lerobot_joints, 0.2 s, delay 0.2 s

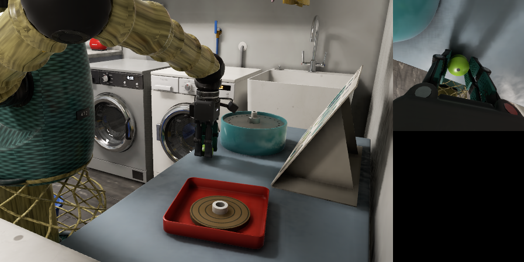R joints 114 25 69 117 -75 -71 86, 589 42 33, 0 0 -100, 0 -100 0, 41. Torso joints 455. Camera 840 -811 379, -30 90 -32, 95 32 2
{"j1.pos": 114.0, "j2.pos": 25.3, "j3.pos": 68.9, "j4.pos": 117.3, "j5.pos": -74.5, "j6.pos": -71.3, "j7.pos": 85.6, "grip.pos": 37, "t1.pos": 454.6}

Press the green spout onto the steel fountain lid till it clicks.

{"j1.pos": 117.3, "j2.pos": 22.6, "j3.pos": 73.5, "j4.pos": 111.3, "j5.pos": -67.8, "j6.pos": -76.6, "j7.pos": 82.5, "grip.pos": 27, "t1.pos": 455.4}
